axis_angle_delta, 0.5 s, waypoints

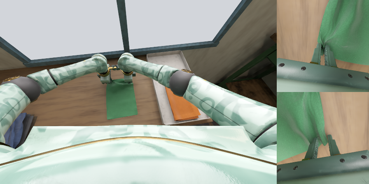R 498 63 801, 14 2 -99, 99 5 14, 27. L 490 194 803, 14 0 -99, -99 -6 -14, 11. Base. Head 0 64. Camera 111 0 1404, 44 0 -90, 0 -100 0

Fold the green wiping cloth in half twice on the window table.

right position: 0.4 0.1 0.8; rotation: -0.04 1.00 0.07 0.6; gripper: 3.7
left position: 0.5 0.0 0.8; rotation: -0.08 1.00 0.00 0.6; gripper: 3.4
base: 0.0 0.0 0.0
